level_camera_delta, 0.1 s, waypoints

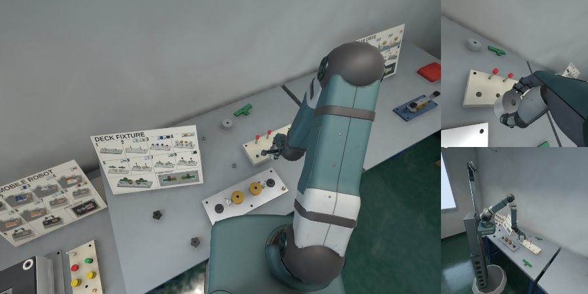R 247 802 479, 1 100 2, 19 -2 98, 48, tips 15 14 124, 24 78 125, 7 77 125. Base. Head 2 58. Camera 947, 0 85 53, 100 0 0

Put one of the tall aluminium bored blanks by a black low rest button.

R494515447499498500485t502529493i498484497m500485496 B499500500 E500499
